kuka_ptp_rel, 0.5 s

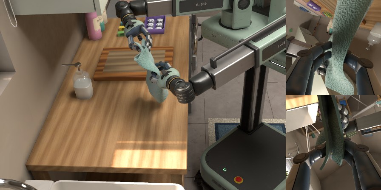R joints 30 92 90 74 -104 -161, 563 -209 289, 28 92 -27, -86 36 35, 4, tips 0 -14 147, 12 7 148, -12 7 148. L joints -8 82 162 78 -97 -166, 559 -147 212, -28 -94 -20, 90 -18 -40, 3, tips 0 12 146, 12 -9 148, -12 -8 148. Torso joints 710. Camera 1302 800 1051, -45 -64 -62, -77 63 -9

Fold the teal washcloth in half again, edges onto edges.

R: PTP_REL {A1 1.44, A2 -5.42, A3 6.3, A4 9.38, A5 -1.36, A6 -0.88}
R: GRIP(0.0)
L: PTP_REL {A1 -0.03, A2 0.04, A3 -0.3, A4 -0.11, A5 0.10, A6 -1.69}
L: GRIP(0.0)
